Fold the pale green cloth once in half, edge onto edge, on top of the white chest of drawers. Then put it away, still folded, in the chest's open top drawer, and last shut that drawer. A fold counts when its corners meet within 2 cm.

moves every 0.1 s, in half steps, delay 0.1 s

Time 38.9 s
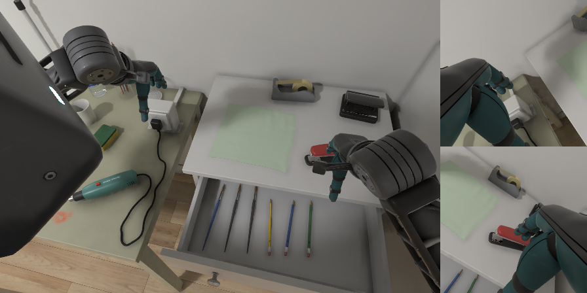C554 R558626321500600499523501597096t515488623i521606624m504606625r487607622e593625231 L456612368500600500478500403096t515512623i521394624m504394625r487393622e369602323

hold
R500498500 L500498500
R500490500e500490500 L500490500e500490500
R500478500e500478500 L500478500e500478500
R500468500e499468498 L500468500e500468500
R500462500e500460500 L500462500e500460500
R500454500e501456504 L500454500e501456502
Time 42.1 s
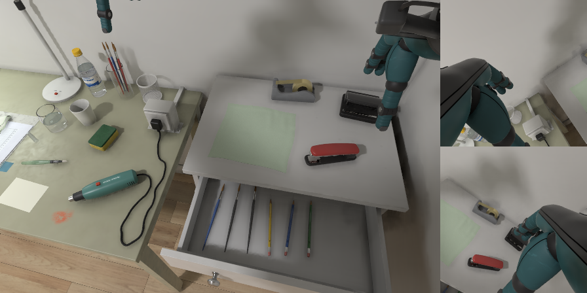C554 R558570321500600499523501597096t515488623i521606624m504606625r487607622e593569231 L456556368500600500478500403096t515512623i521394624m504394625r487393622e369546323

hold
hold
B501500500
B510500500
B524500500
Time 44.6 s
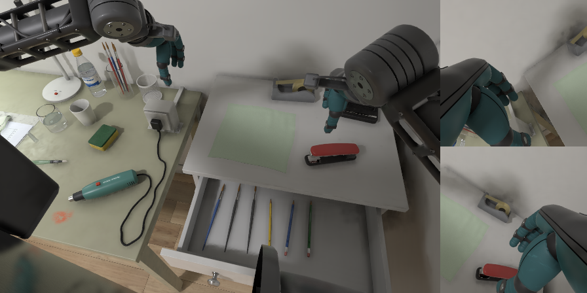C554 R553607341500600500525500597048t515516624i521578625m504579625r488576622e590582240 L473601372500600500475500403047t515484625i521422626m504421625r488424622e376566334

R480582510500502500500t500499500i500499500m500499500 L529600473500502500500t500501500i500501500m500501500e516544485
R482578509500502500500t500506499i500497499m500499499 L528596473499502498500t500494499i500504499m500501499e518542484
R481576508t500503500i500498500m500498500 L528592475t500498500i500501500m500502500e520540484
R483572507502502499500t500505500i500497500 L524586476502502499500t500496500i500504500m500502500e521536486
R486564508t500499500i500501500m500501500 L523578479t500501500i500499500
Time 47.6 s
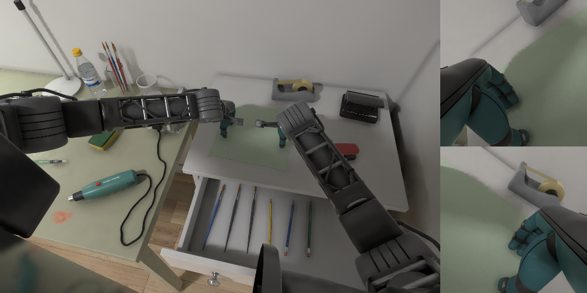C554 R545665375500600500528500596043t514516624i521574625m504573625r488575622e561602264 L501663387500600500472500404040t515482624i521427625m504426625r488425622e414585326

R500516494500500500500t501510499i500497500m500499500
Rt502515498i500494499m500498500 Lt500498501i500498501
Rm500498500
Rt501507499m500498500r500498500 Lt500497501m500498501
Rt500500501r500497500 Li501497500
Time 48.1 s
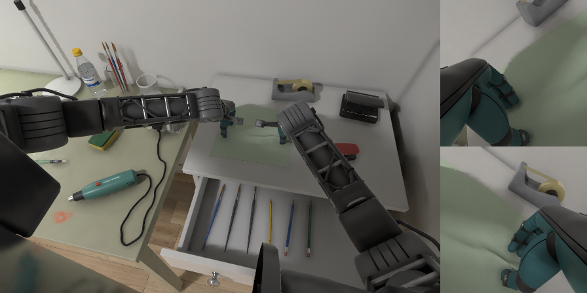C554 R545665375500600501528499596025t516530622i521569624m504571624r488569622e560602264 L501663387500600500472500404040t515482625i521427625m504426625r488425622e414585326

Rt500497501i500500501m500499501 Lt501497500
R499514490t500496501r500498500
Lt501497499
Rr500498500
R499512490t500496502 Lt501497499
Rt500498501m500499500 Lt500494500i500504501m500504501r500505500
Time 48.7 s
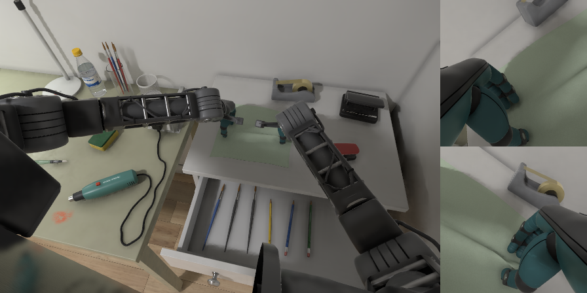C554 R545665375500600501528499596025t516529623i521568625m504569624r488566622e560602264 L501663387500600500472500404040t515480624i522425625m504426625r488425622e414585326

Rt500503500i500497500m500497500 Lt500496500i499504500
Rt500508498i500493499m500495500r500499500 Lt500496500i499505500m500505500r500505500
Rt501510498i500493499 Lt500496500i500506500m500505500r500505500
Rt501509498i500494499m500496500r500498500 Li500505500m500505500r500505500
Rt500506499i500495499m500497500r500497500 Li500505500m500505500r500505500
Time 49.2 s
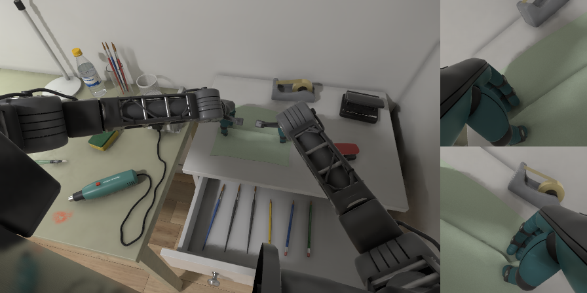C554 R545665375500600501528499596012t516537622i521563624m504564624r488564622e561602264 L501663387501600500472500404028t515475624i521431626m504433625r488432622e414585326

Rr500497500 Lt500496500i500506500m500505500r500505500
Rt500503499i500497499m500498500r500497500 Li500505500m500505500r500505500
Ri500497500r500497500 Lt500496500i500506500m500505500r500505500
Rt500502500m500498501 Lt500496500i500506500m500505500r500505500
Rm500499501 Lt500495500i500506500m500505500r500505500
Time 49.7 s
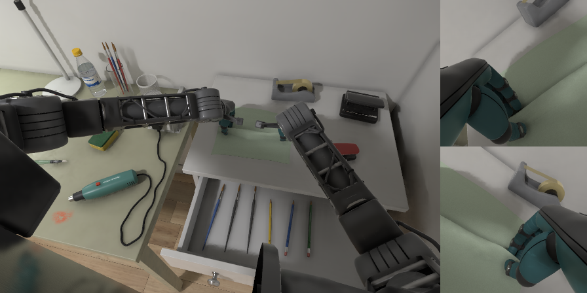C554 R545665375500600501528499596003t516542620i521558623m504560623r488560622e560602264 L501663387501600500472500404018t515472624i521438626m504440625r488439622e414585326

Rt500503500i500498500m500499501r500499500 Lt500495500i500506500m500505500r500505500
Ri500497499m500499500r500498500 Lt500495500i500506500m500505500r500505500
Rt500504499m500498500 L496514493t500495500i500506500m500505500r500505500
Ri500496499r500498500 Lt500495500i500506499m500505500r500506500
Lt500494500i500506498m500505500r500506500
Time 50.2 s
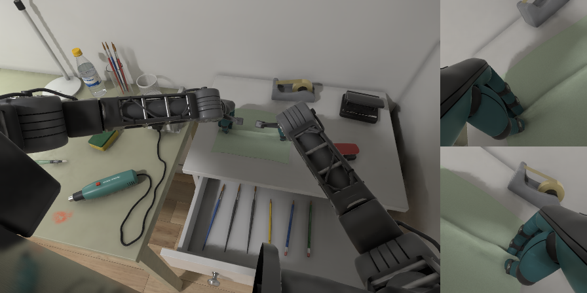C554 R545665375500600501528499596000t516542621i521557624m504558623r488557622e560602264 L501663387501600500472500404003t515466625i521448626m504448625r488448622e414585326

Rt500504499r500499500 Lt500498500m500505500
Rm500499500r500499500 Lt501492498i499506498m500502499
Lt502485495i499509497m500503498
Rm500498500 Lt502481493i499510496m500504497
Rt500505498i500495499 Lt502482494i499510496
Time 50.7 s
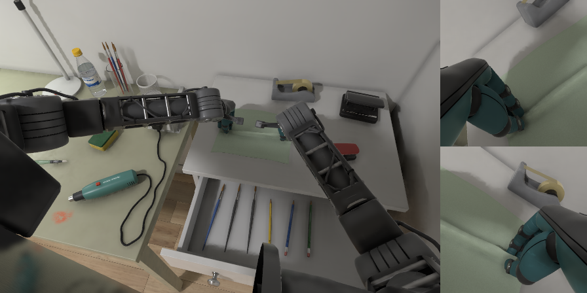C554 R545665375500600501528499596000t516542621i521557624m504557624r488555622e561602264 L501663387500600500472500404000t514464625i521450625m504450626r488453622e415585326

hold
Rr500499500
hold
R498508492 L494512493
R498502492 L494504493e495496506
R498492492 L494494493e492492507
R501482496 L497484497
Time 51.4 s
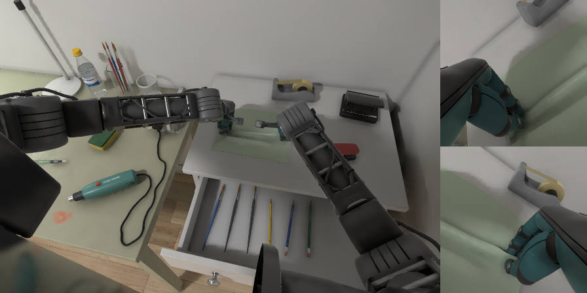C554 R545665374500600500528500596000t516542621i521557624m504556624r488554622e561602264 L501663387500600500472500404000t515463625i521450626m504451625r488453622e414585327

R502474499m500498500 L500476500
R501470502i499495499 L501472502
R500472500t500506498r500499500e515492500 L498472501
R500484500i499495498 L498484501
R502496499t500507498i500494498m500498499
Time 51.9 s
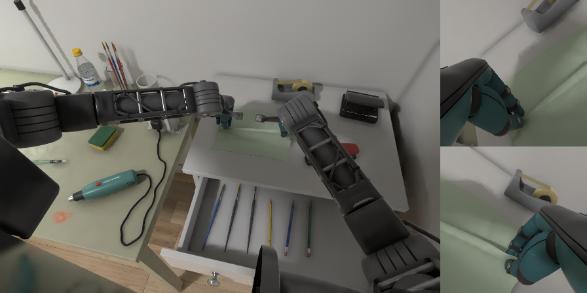C554 R545658374500600500528500596000t516542622i521556625m504555624r488554622e563600263 L500657386500600500472500404000t515462625i521450626m504451625r488453622e411583328

Rr500499500
L500500500
hold
Rr500499500 Lt501486495i499510496m501503499r500499500
Lt501496498i500500499m500494501r499492501
Lt500512500i500482502m500479502r499481501
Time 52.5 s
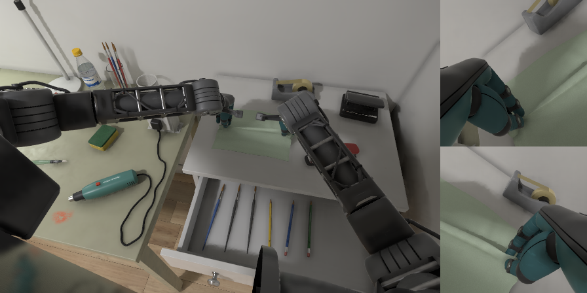C554 R545658374500600500528500596000t516543622i521556625m504555624r488552622e564600264 L500656386500600500472500404000t515462625i521450626m504451625r488453622e411583329

Lt500523500i500471501m500473501r499472501
Lt500524501i499478500m500481500r500476499
Li499486498m500488499r501486499
Lr501494499
hold
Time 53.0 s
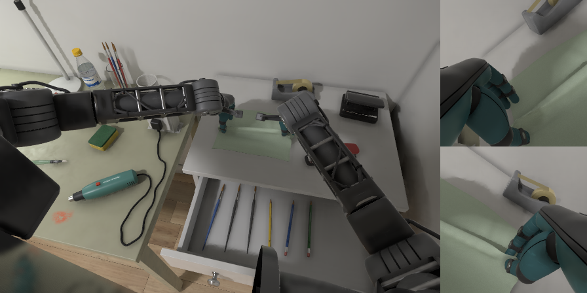C554 R545658374500600500528500596000t516543622i521556625m504555624r488552622e564600264 L500656386500600500472500404047t515485625i521423626m504423626r487422622e411583329

hold
hold
L500502500
L501506504
L502510508
L505512509
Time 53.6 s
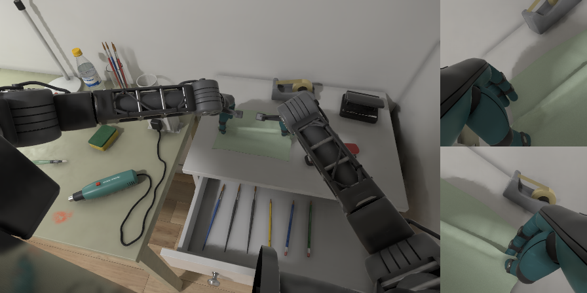C554 R545658374500600500528500596000t516543622i521556625m504555624r488552622e564600264 L500657387500600500472500404051t515486625i521421625m504421626r487420622e412583328

L503516510
L502518506
L501520502
L500520500
L500518500
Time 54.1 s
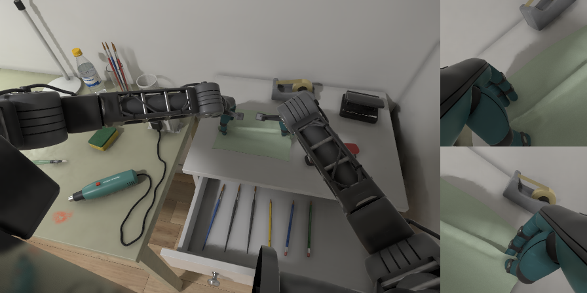C554 R545658374500600500528500596000t516543622i521556625m504555624r488552622e563600264 L501661389500600500472500404051t515486625i521421625m504421626r487420622e415584327

L500514500
L499512498t500499500
hold
L497512497t500490499i500507500m500507500r500507500
Lt501487500i500512500m500512500r500512500
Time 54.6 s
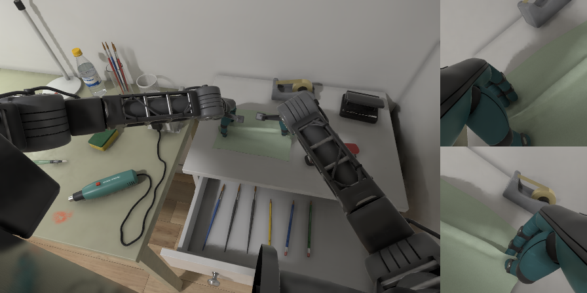C554 R545658374500600500528500596000t516543622i521556625m504555624r488552622e563600264 L501663389500600500472500404051t514487625i521421625m504422625r487420622e416585326

Li500512500r500513500
Lt501489500i500512500m500511500r500513500
Lt501489500i500510500m500504500r500506500
Lt501489500i500505500m500504500r500506499
R499500498 Lt501498499m500501500r500505499
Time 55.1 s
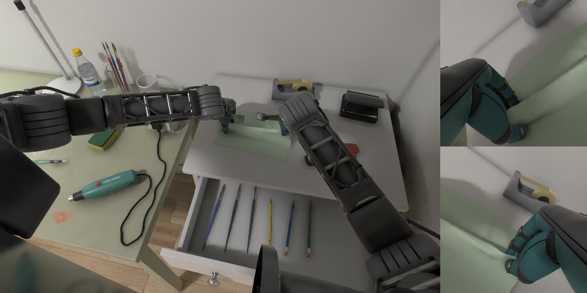C554 R545658374500600500528500596000t516543622i521556625m504555624r488552622e563600264 L501663389500600500472500404018t515471625i521439625m504437625r487438622e416585327

Lt501493498i500504499m500504500r500507500
Lt501488496i500508498m500506499r500506500
Lt501486497i500509498
Lt501491497
Lt501494498i500504499m500502500r500501500
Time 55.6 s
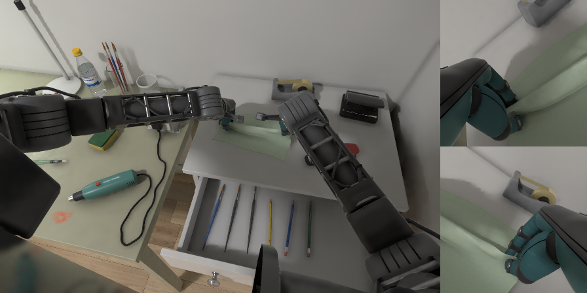C554 R545658374500600500528500596000t516543622i521556625m504555624r488552622e564600264 L501663389500600500472500404001t516461622i521446624m504444624r487447622e416585326

Lr500502500
Lt501495499
Lt500496499
Lt500498500i500502500
Lt500506501i500494501m500493501r499492501
Lt499519502i500480502m500486502r500481502
Lt499526502i500475502m500474502r500472500
Lt500525501i500476501m500476501r501479499
